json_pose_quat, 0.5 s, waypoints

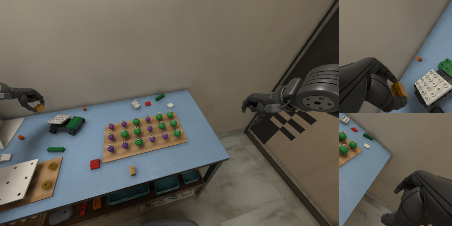R 432 -270 198, 0 -1 -100, 98 17 -1, 30, tips 13 10 105, 12 69 105, 5 36 63, -8 34 55, -18 33 50. L 545 568 137, -1 0 -100, -100 10 1, 16, tips 12 -18 104, 12 -57 105, 6 -38 53, -9 -36 47, -18 -35 43. Base. Head 0 46. Camera 133 1 521, 70 0 -72, 0 -100 0
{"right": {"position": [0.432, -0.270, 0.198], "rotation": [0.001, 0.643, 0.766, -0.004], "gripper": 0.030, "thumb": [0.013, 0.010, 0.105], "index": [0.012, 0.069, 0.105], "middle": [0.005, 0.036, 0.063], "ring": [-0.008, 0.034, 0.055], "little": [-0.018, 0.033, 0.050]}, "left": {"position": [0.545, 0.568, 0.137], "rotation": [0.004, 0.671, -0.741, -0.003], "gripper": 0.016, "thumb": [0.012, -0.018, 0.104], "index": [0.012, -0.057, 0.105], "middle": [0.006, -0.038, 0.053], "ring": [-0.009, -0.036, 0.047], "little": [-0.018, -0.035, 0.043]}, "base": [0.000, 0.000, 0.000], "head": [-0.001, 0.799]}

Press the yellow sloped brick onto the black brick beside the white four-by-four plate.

{"right": {"rotation": [0.001, 0.643, 0.766, -0.005], "thumb": [0.012, 0.010, 0.104]}, "left": {"position": [0.544, 0.569, 0.088], "rotation": [0.003, 0.672, -0.741, -0.002], "gripper": 0.001, "thumb": [0.014, -0.035, 0.100], "index": [0.015, -0.043, 0.101], "middle": [0.006, -0.038, 0.052]}}
